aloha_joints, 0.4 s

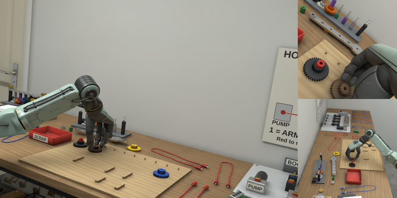R joints 38 20 99 25 -91 -38, 589 -268 35, 0 0 -100, 99 12 0, 34, tips 20 29 148, 31 82 150, 8 82 150, -13 49 76. Torso joints 641. Base. Camera -389 -1023 439, 86 48 -17, 50 -86 12
[0.662, 0.357, 1.733, 0.443, -1.596, -0.660, 0.29, 0.020, 0.029, 0.148, 0.031, 0.082, 0.150, 0.008, 0.082, 0.150, -0.013, 0.049, 0.076, 0.641, 0.000, 0.000, 0.000]

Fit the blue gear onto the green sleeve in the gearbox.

[0.674, 0.397, 1.767, 0.451, -1.667, -0.637, 0.30, 0.020, 0.029, 0.148, 0.031, 0.082, 0.150, 0.008, 0.083, 0.150, -0.013, 0.048, 0.079, 0.642, 0.000, 0.000, 0.000]
